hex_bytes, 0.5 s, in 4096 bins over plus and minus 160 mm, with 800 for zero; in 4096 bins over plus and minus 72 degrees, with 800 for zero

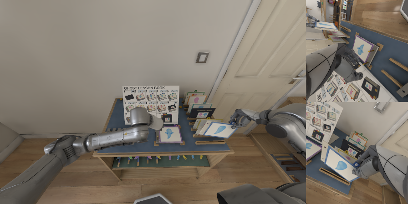R 440 470 334, -13 99 0, -3 0 100, 0, tips 17 43 134, 24 59 136, 6 58 135, -11 55 131. L 1 542 390, -17 77 62, -94 -31 11, 37, tips 14 -24 134, 26 -77 135, 7 -77 135, -11 -43 71. Base. Head -12 41. Camera 1476, 0 66 75, 100 0 0

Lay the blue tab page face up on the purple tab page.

82A8036977FF8BD7FEFFF7F57F18098008008008008008008008008007D28AC78674C651906A56800800800800800800800800800800800800800800800800800
